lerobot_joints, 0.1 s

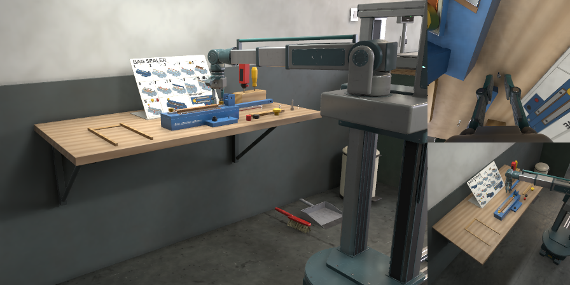R joints 78 88 129 129 0 -88 73, 203 -701 865, 0 0 -100, 50 -87 0, 22. Torso joints 630. Base. Camera 1324 870 1227, -55 -79 -27, -82 57 -1
{"j1.pos": 77.6, "j2.pos": 87.8, "j3.pos": 128.5, "j4.pos": 128.5, "j5.pos": -0.1, "j6.pos": -87.6, "j7.pos": 72.7, "grip.pos": 23, "t1.pos": 630.0, "forward.pos": 0.0, "left.pos": 0.0, "turn_left.pos": 0.0}

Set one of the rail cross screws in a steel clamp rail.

{"j1.pos": 77.6, "j2.pos": 87.0, "j3.pos": 129.2, "j4.pos": 129.2, "j5.pos": -0.1, "j6.pos": -86.8, "j7.pos": 72.7, "grip.pos": 23, "t1.pos": 630.0, "forward.pos": -0.1, "left.pos": 0.0, "turn_left.pos": 0.0}
